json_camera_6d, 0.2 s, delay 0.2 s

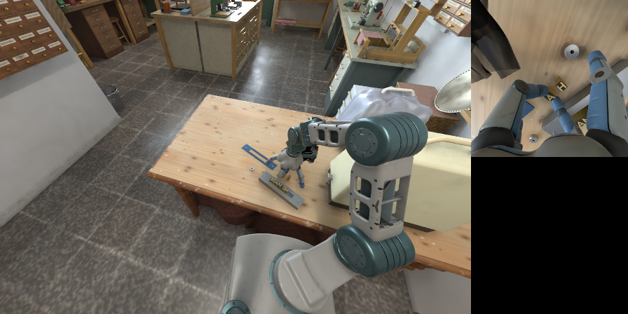R 240 79 820, 0 62 79, -69 57 -44, 13, tips 0 -16 156, 100 0 155, 0 16 157, -98 0 156. Camera 726, 0 -61 -79
{"arm": {"position": [0.240, 0.079, 0.820], "rotation": [0.719, 0.546, -0.429, -0.695, 0.567, -0.443], "gripper": 0.013, "thumb": [0.000, -0.016, 0.156], "index": [0.100, 0.000, 0.155], "middle": [0.000, 0.016, 0.157], "ring": [-0.098, 0.000, 0.156]}}

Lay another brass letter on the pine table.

{"arm": {"position": [0.240, 0.081, 0.821], "rotation": [0.719, 0.549, -0.426, -0.695, 0.568, -0.440], "gripper": 0.000, "thumb": [0.000, -0.008, 0.153], "index": [0.098, 0.000, 0.156], "middle": [0.000, 0.003, 0.150], "ring": [-0.098, 0.000, 0.156]}}
